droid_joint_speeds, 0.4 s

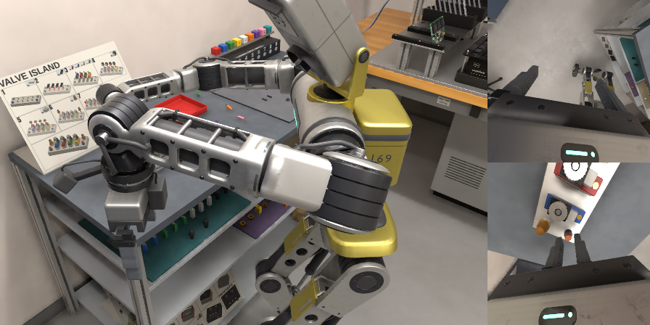R joints 80 21 -79 59 -102 92 131, 573 -155 73, 0 0 -100, -100 8 0, 22. L joints -14 124 28 95 124 -96 20, 385 383 317, 0 0 -100, 0 -100 0, 110. Torso joints 385. Base. Camera 232 852 805, 0 -81 -59, -100 0 1

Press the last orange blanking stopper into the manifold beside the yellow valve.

[0.27, -0.03, 0.09, -0.05, 0.11, 0.29, -0.01, 0.80, 0.00, 0.00, 0.00, 0.00, 0.00, 0.00, 0.00, 0.00, 0.000, 0.000, 0.000, 0.000]
